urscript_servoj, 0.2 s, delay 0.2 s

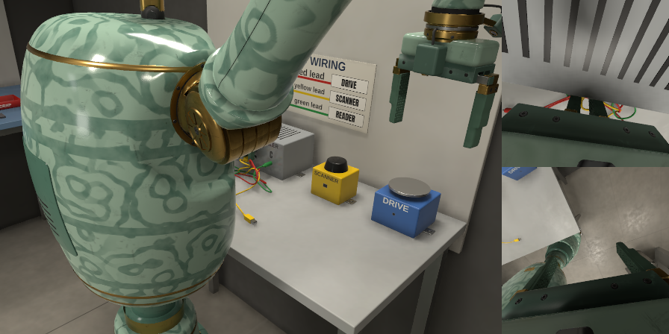R joints 16 137 0 123 164 -91 49, 307 -361 391, 0 0 -100, 0 -100 0, 110. L joints 96 53 -121 94 -111 71 -149, 465 335 56, 0 0 -100, 18 -98 0, 14. Torso joints 385. Base. Camera -224 -687 584, 51 75 -42, 83 -56 1
servoj([0.2727, 2.3996, 0.0049, 2.1493, 2.8621, -1.5878, 0.8613]) # right
rq_move(0) # right
servoj([1.6840, 0.9323, -2.1055, 1.6431, -1.9333, 1.2470, -2.5970]) # left
rq_move(223) # left
set_torso([0.385])
set_base([0.000, 0.000, 0.0000])

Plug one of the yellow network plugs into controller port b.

servoj([0.2703, 2.4001, 0.0065, 2.1482, 2.8622, -1.5873, 0.8614]) # right
servoj([1.6783, 0.9136, -2.0983, 1.6006, -1.9146, 1.2494, -2.6261]) # left
rq_move(255) # left
